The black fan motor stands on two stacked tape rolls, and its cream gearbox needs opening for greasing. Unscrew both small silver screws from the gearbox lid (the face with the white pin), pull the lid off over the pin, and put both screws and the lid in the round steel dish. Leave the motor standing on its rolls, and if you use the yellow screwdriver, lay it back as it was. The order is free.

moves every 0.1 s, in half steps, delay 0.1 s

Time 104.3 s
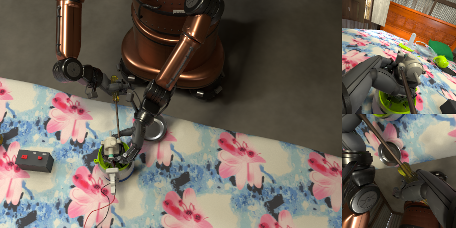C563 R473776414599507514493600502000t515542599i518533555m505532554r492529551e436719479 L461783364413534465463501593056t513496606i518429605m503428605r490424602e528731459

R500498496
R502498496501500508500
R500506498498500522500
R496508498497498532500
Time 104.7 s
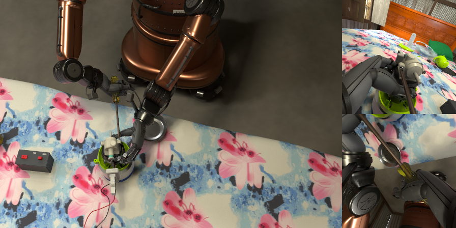C563 R474776414599509514490600502000t515542599i518533555m505532554r492529551e437719479 L461783364413534465463501593056t513496606i518428605m503428605r490424602e528731459

R496510498497498534500
R496510498497498536500
R494510499497498536500
R496510496497500536500
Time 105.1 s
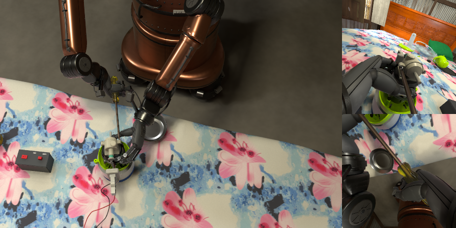C563 R472780414593533514467594499000t515542599i518533555m505532554r492529551e437707479 L461783364413534465463501593056t513496606i518428605m503428605r490424602e528731459

R496510496497500536500
R492508497497498536500
R490508497497498536500
R493508495497500536500
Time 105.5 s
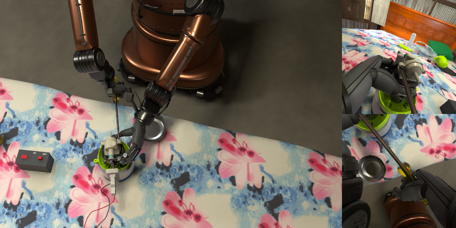C563 R471783413581557513443582496000t515542599i518533555m505532554r492529551e442698477 L461783364413534465463501593056t513496606i518428605m503428605r490424602e528731459

R494506497499500536500
R490504497499498528500
R494502497
hold
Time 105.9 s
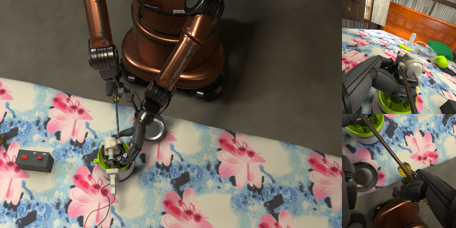C563 R468786413565575511425566494000t515542599i518533554m505532554r492529551e450693476 L461783364413534465463501593056t513496606i518428605m503428605r490424602e528731459

R500498498502500502500
hold
hold
R499496506 Lt501459492m501513497r500507500
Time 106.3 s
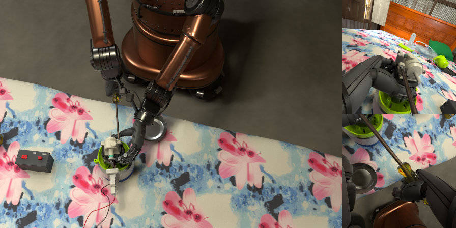C563 R468786413564576510424565494000t515542599i518533554m505532554r492529552e450693476 L461783364413534465463501593056t513496606i518428605m503428605r490424602e528731459

R501494512504500498500
R505492510506500479500
R507490505506498459500
R510486503506500449500
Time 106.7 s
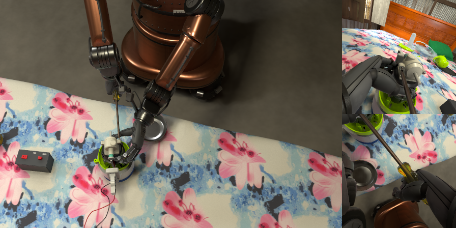C563 R469785415569572512428570495000t515542599i518533554m505532554r492529552e447692476 L461783364413534465463501593055t513496606i518429605m503428605r489424602e528731459

R510482501505500447500
R508480499505500447500
R506480501505500447500
R504478502505500447500
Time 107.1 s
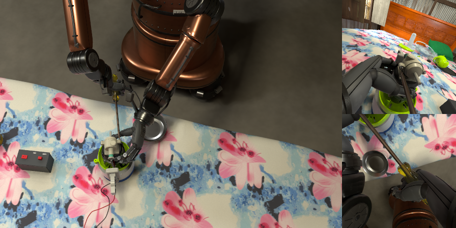C563 R472780415591540515460592499000t515542599i518533554m505532554r492529552e437703478 L461783364413534465463501593055t513496606i518429605m503428605r489424602e528731459

R504482500504502451500
R502490500501502470500
R500496502501500490500
hold
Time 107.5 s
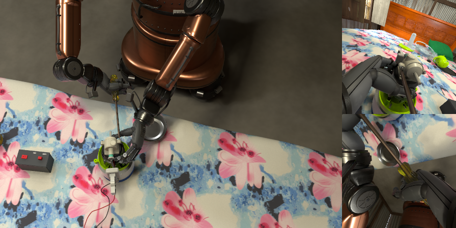C563 R473776415599508515492600502000t515542599i518533554m505532554r492529552e435717480 L461783364413534465463501593055t513496606i518429605m503428605r489424602e528731459

hold
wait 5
R502498500
R502496498
R500496496
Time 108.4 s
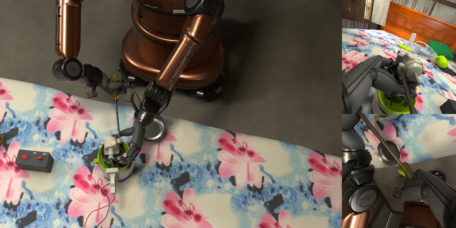C563 R473776415599507515493600502000t515542599i518533554m505532554r492529552e436717480 L461783364413534465463501593055t513496606i518429605m503428605r489424602e528731459

hold
R500498500
R500498498
R500502496499500508500
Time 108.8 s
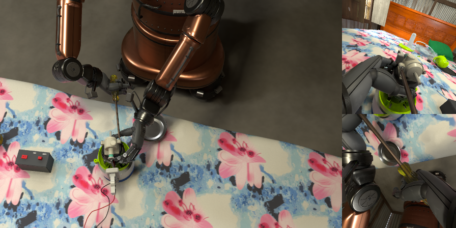C563 R473775414599507515493600502000t515542599i518533554m505532554r492529552e437718479 L461783364413534465463501593055t513496606i518429605m503428605r489424602e528731459

R498508498498498522500
R498508498497498530500
R498508496497498534500
R498510496497500536500
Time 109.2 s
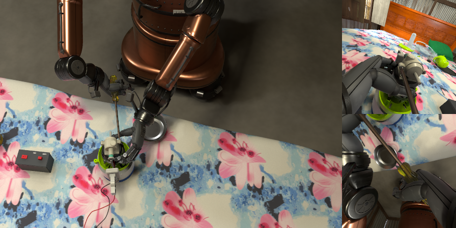C563 R473777414597520515479598501000t515542599i518533554m505532554r492529552e436712479 L461783364413534465463501593056t513496606i518428605m503428605r489424602e528731459

R496512498495498537500
R494510499497498536500
R494510497497498536500
R494510497497498536500
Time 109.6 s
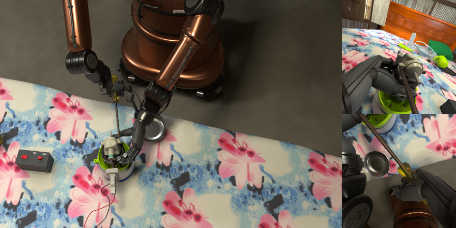C563 R471781414588545514454589497000t515542599i518533554m505532554r492529552e439702478 L461783364413534465463501593056t513496606i518428605m503428605r489424602e528731459

R492510497497498536500
R491508495497498536500
R492504497499498536500
R492500497501498528500
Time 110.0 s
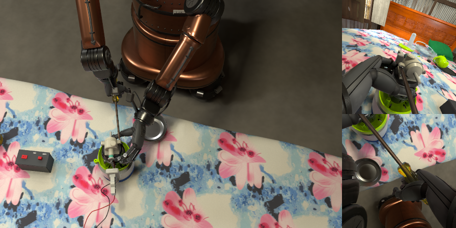C563 R469784413573567513433574494000t515542599i518533554m505532554r492529552e446695476 L461783364413534465463501593056t513496606i518428605m503428605r489424602e528731459

hold
hold
R500498498
hold
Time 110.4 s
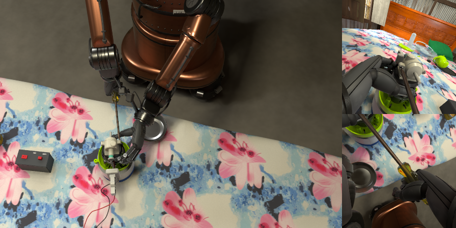C563 R468785413564576513424565493000t515542599i518533554m505532554r492529552e451692476 L461783364413534465463501593056t513496606i518428605m503428605r489424602e528731459

R500500504500500500500
R501500510
R503498512503500490500
R509494507505500469500
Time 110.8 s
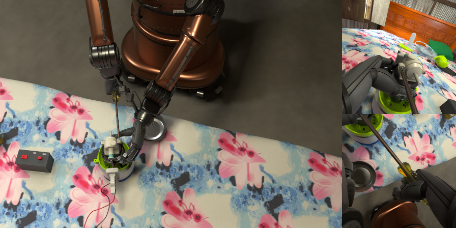C563 R468785415565575512425566493000t515542599i518533554m505532554r492529552e450691476 L461783364413534465463501593056t513496606i518429605m503428605r489424602e528731459

R508486503506500453500
R508484501505500447500
R512486499503502447500
R510484499503502447500
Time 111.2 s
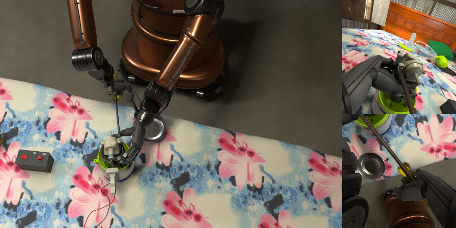C563 R471782415586548514452588496000t515542599i518533554m505532554r492529552e440698478 L461783364413534465463501593056t513496606i518429605m503428605r489424602e528731459

R508482499503502447500
R506482499504502449500
R500486502503500462500
R500492502502500482500
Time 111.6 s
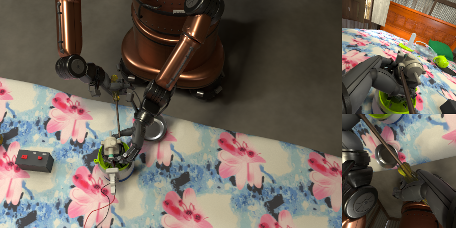C563 R473777415598512514488599500000t515542599i518533554m505532554r492529552e434712480 L461783364413534465463501593055t513496606i518429605m503428605r489424602e528731459

hold
hold
hold
R498498500
R498498498
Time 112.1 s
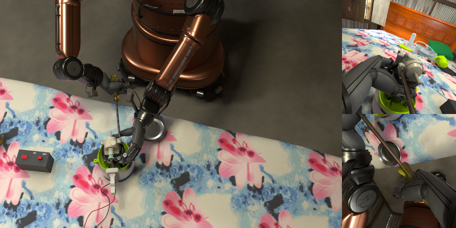C563 R473776415599507514492600501000t515542599i518533554m505532554r492529552e435716480 L461783364413534465463501593055t513496606i518429605m503428605r489424602e528731459

R500498498
R502498498500500498500
hold
R500498498
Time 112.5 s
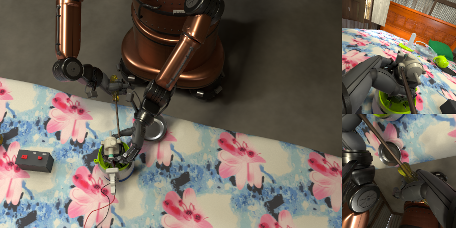C563 R473776415599507514493600501000t515542599i518533554m505532554r492529552e436717480 L461783364413534465463501593055t513496606i518429605m503428605r489424602e528731459

R500502498499500508500
R500508498498500522500
R500510498497500532500
R498512498495500537500
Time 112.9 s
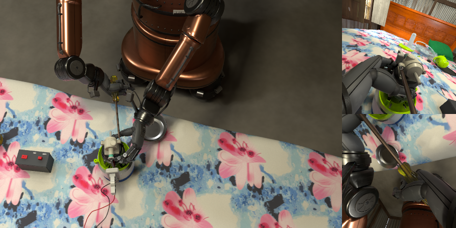C563 R473777414597517514483598500000t515542599i518533554m505532554r492529552e436714479 L461783364413534465463501593056t513496606i518429605m503428605r489424602e528731459

R494512499495498537500 Lt503459492
R494508497497498534500
R498508496497500534500
R498510496497500534500
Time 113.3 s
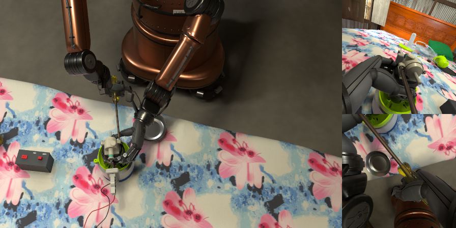C563 R472781414590542513458591497000t515542599i518533554m505532554r492529552e438703478 L461783364413534465463501593056t513496606i518428605m503428605r489424602e528731459

R492510499497498536500
R492508497497498536500
R492508497497498534500
R492508497497498534500
